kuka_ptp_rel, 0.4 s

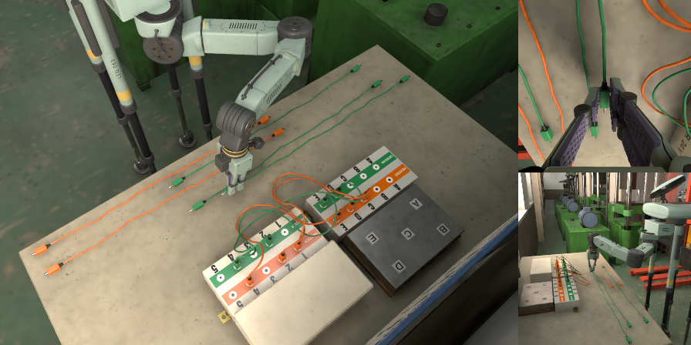R joints -55 92 79 121 -98 -91 25, 644 -68 49, 4 -12 -99, 100 -3 4, 13. Torso joints 620. Base. Camera 1114 -344 1009, -41 32 -86, 60 80 1

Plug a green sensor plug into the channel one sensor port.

PTP_REL {A1 2.71, A2 5.17, A3 -0.84, A4 0.73, A5 6.19, A6 -2.12, A7 6.76}
GRIP(0.3)
